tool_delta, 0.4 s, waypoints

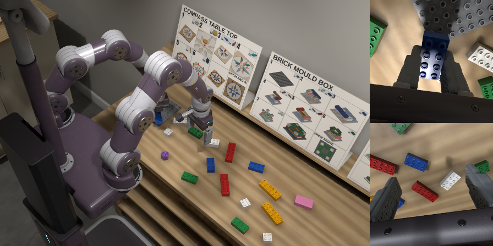R 82 1256 1063, 0 100 0, -59 0 81, 94. L -91 1385 1264, 0 100 -1, 96 1 28, 31. Base. Camera 1448, 2 75 66, 100 -2 0

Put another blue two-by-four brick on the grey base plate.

R500500500500500500500 L575561498499500449490
